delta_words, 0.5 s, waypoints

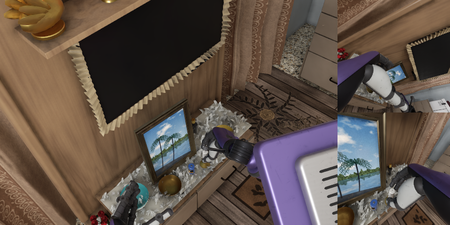R 93 1384 902, -41 91 6, 16 0 99, 49, tips 26 44 218, 42 119 219, 11 119 219, -18 70 115, -38 68 104. L -153 1140 545, 64 -17 75, 72 -21 -67, 168, tips 26 19 216, 37 -182 218, 7 -183 219, -22 -184 213, -49 -181 180. Camera 1494, -5 76 65, 100 7 0

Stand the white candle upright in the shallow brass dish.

R right 0 tipaway 0 close 15t500509500i500493500m500491500r500500500l501500500 L left 1 up 1 away 1t500500500i500500500m500500500r500500500
